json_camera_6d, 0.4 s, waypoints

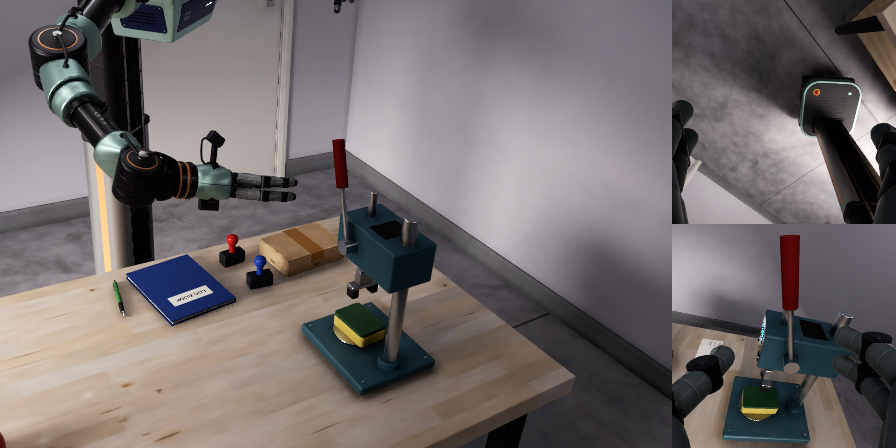R -103 -64 1214, 87 3 50, 49 15 -86, 74, tips 0 -46 145, 12 45 146, -12 45 146. L 19 -623 1998, -8 87 49, -21 46 -86, 126, tips 0 75 145, 12 -74 147, -12 -74 147. Camera 920, 8 -87 -49
{"right": {"position": [-0.103, -0.064, 1.214], "rotation": [0.104, -0.988, -0.117, 0.486, 0.153, -0.860], "gripper": 0.074, "thumb": [0.000, -0.046, 0.145], "index": [0.012, 0.045, 0.146], "middle": [-0.012, 0.045, 0.146]}, "left": {"position": [0.019, -0.623, 1.998], "rotation": [0.974, 0.176, -0.143, -0.210, 0.465, -0.860], "gripper": 0.126, "thumb": [0.000, 0.075, 0.145], "index": [0.012, -0.074, 0.147], "middle": [-0.012, -0.074, 0.147]}}

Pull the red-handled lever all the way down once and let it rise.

{"done": true}
